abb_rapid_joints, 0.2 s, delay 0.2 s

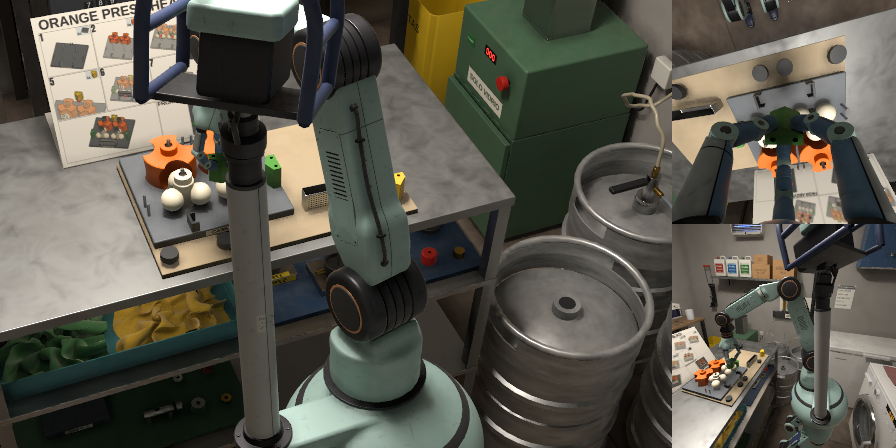R joints -14 10 105 -2 58 -33, 422 101 177, -1 0 -100, 68 73 0, 22, tips 0 -18 146, 15 8 145, -19 11 146. Torso joints 279. Base. Camera -1016 544 1444, 66 -31 -69, -39 -92 4
MoveAbsJ [-13.6,9.8,105.1,-2.0,58.1,-32.6], vmax, fine, tool0;
g_MoveTo 21.9;
Set_thumb [0.0,-17.6,145.7];
Set_index [15.5,8.4,145.5];
Set_middle [-18.9,10.5,146.4];
Set_torso [279.1];
Set_base [0.0,0.0,0.0];

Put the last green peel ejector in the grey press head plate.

MoveAbsJ [-18.1,14.7,97.9,-2.4,60.1,-65.6], vmax, fine, tool0;
g_MoveTo 7.2;
Set_thumb [0.0,-9.9,142.4];
Set_index [3.4,4.4,140.5];
Set_middle [-5.5,2.9,139.9];
